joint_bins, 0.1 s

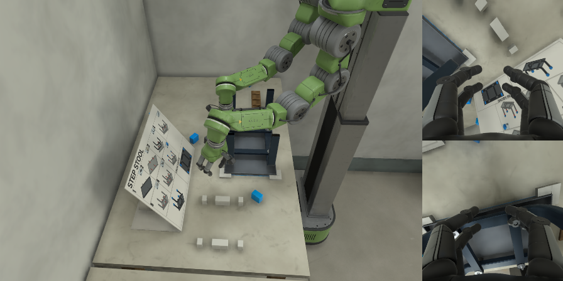R joints -43 5 44 47 139 119 -74, 426 125 918, -1 -1 -100, -23 -97 1, 46, tips 18 -31 147, 18 30 147, -18 71 145, -18 -31 147. L joints 33 -10 62 58 61 -136 -111, 468 403 1003, 13 -11 -99, 67 74 0, 37, tips 18 26 146, 18 -27 146, -18 -26 146, -18 27 146. Torso joints 837. Base. Camera 383 1127 1874, 8 -70 -71, -100 -8 -4

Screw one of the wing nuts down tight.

130 124 132 131 127 130 125 62 128 129 128 128 127 128 128 128 128 128 129 128 128 128 128 128 128 128 128 75 128 128 128 128 128 128 128 128 128 128 128 128 128 128 128 128
